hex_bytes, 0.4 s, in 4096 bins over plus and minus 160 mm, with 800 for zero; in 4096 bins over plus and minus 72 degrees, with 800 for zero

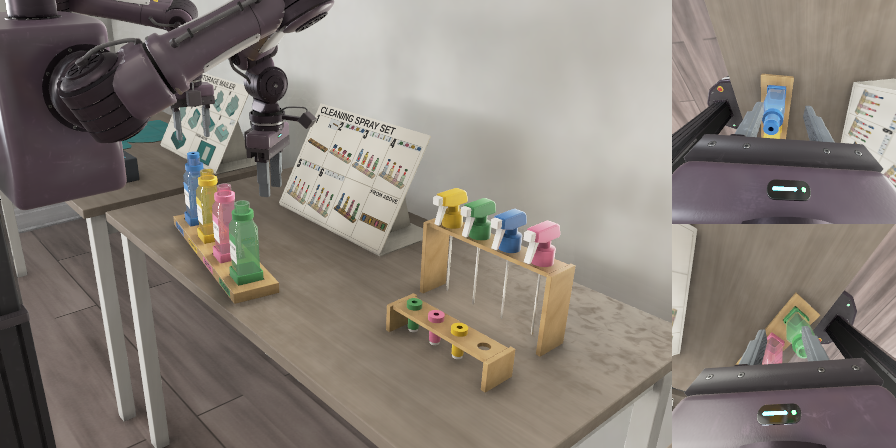R -133 456 1248, 0 100 0, -30 0 -96, 50. L -359 443 1595, 0 100 -1, 88 0 47, 58. Base. Camera 679, 0 40 92, 100 0 0

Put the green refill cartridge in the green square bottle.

C3295688A8008008008B17F48027FC800800800790800800800
